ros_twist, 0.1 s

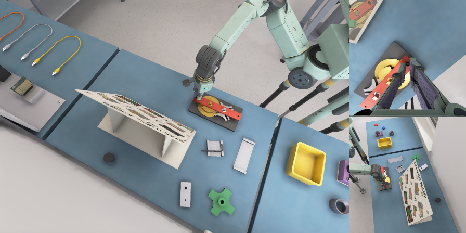R 705 82 62, 0 1 -100, 27 -96 -1, 9. Base. Camera 823 506 776, -1 -40 -92, -100 -2 2

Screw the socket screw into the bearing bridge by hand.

twist: {linear: {x: 0.001, y: 0.001, z: -0.005}, angular: {x: 0.01, y: 0.03, z: -0.77}}
gripper: {position: 0.006}
cmd_vel: {linear: {x: 0.000, y: 0.000}, angular: {z: 0.00}}
